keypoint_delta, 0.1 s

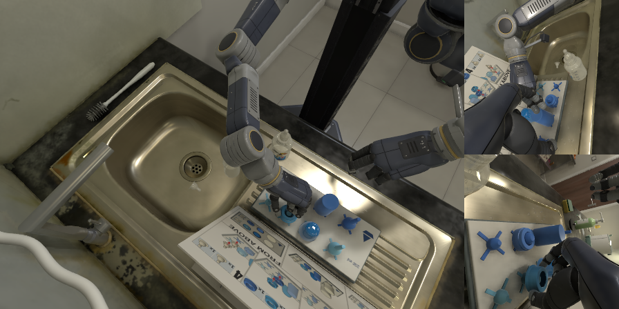R 118 629 127, 0 88 -48, 100 -1 -1, 24, tips 14 20 124, 15 73 125, 6 45 63, -10 43 56, -22 42 51. L 280 516 199, 0 100 0, 100 0 6, 51, tips 15 -14 124, 24 -80 125, 7 -80 125, -10 -40 66, -21 -39 60. Base. Camera 835, -3 91 41, 100 4 0

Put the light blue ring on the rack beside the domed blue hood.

R499505500516500500485500501t502513498i502486498m500500500r500500500l501499501 L500500500505500500496500500t500500499i500500500r500500500l500500500 B500500500
